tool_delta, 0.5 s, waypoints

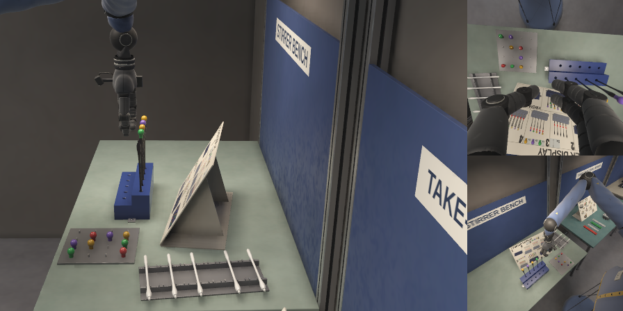R -301 546 1724, 1 100 1, -8 -1 100, 22, tips 0 -22 177, 15 21 178, -15 22 178. Base. Camera 866, 1 34 94, 100 -3 0

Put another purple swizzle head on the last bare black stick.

R538390656501501500499t500500500i500500500m500500500 B500500500
